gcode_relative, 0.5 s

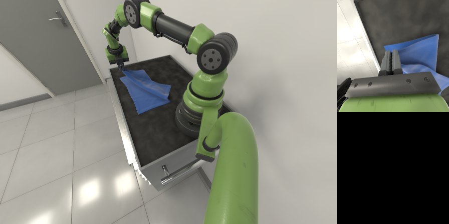R 455 -167 76, 20 -20 -96, -74 -67 -1, 4. Camera 24 308 401, 20 -60 -78, -95 -31 0

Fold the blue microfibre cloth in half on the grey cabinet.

G91 G1 X9.2 Y10.1 Z-19.1 A-2.1 B-0.8 C2.5 S2.9
